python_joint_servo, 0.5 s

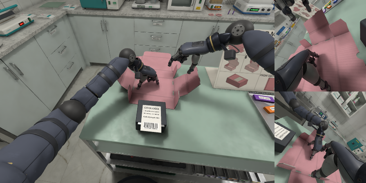R joints 78 55 -67 93 111 -62 -41, 567 -186 1037, 12 18 -98, 30 93 21, 53, tips 15 -1 125, 15 90 125, 6 44 74, -10 40 66, -21 39 60. L joints 57 4 -46 66 60 -74 -32, 606 -62 882, 1 -1 -100, -29 96 -1, 72, tips 15 14 122, 15 -104 124, 6 -44 73, -10 -41 64, -22 -39 58. Torso joints 670. Base. Head 0 49. Camera 125 1 1379, 66 0 -75, 0 -100 0
right.servo_j([1.366, 0.956, -1.174, 1.618, 1.942, -1.086, -0.709])
right.gripper.move(0.053)
right.move_thumb(0.015, -0.001, 0.125)
right.move_index(0.015, 0.090, 0.125)
right.move_middle(0.006, 0.044, 0.074)
right.move_ring(-0.010, 0.040, 0.066)
right.move_little(-0.021, 0.039, 0.060)
left.servo_j([0.995, 0.063, -0.805, 1.146, 1.055, -1.297, -0.564])
left.gripper.move(0.072)
left.move_thumb(0.015, 0.014, 0.122)
left.move_index(0.015, -0.104, 0.124)
left.move_middle(0.006, -0.044, 0.073)
left.move_ring(-0.010, -0.041, 0.064)
left.move_little(-0.022, -0.039, 0.058)
torso.move(0.670)
base.move(0.000, 0.000, 0.000)
head.move(0.002, 0.854)

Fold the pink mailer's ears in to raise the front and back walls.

right.servo_j([1.331, 1.129, -1.275, 2.022, 1.685, -1.019, -0.534])
right.gripper.move(0.024)
right.move_thumb(0.015, 0.018, 0.125)
right.move_index(0.015, 0.071, 0.125)
right.move_middle(0.006, 0.044, 0.073)
right.move_little(-0.021, 0.039, 0.059)
left.servo_j([0.981, 0.059, -0.810, 1.114, 1.054, -1.280, -0.586])
left.gripper.move(0.057)
left.move_thumb(0.015, 0.010, 0.124)
left.move_index(0.015, -0.102, 0.125)
left.move_middle(0.006, -0.044, 0.072)
left.move_little(-0.021, -0.039, 0.057)
head.move(0.003, 0.852)
